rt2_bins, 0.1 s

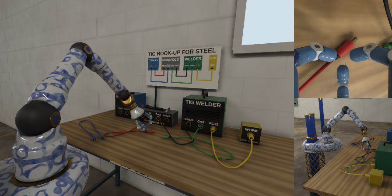R 597 -144 895, 24 -51 -82, -62 -74 28, 22, tips 0 -19 133, 16 10 132, -17 9 132. Base. Camera -220 -471 1216, 92 37 -15, 38 -93 2

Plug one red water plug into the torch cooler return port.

0 128 128 128 128 128 128 216 128 128 128 128 128 128 128 128 128 128 128 128
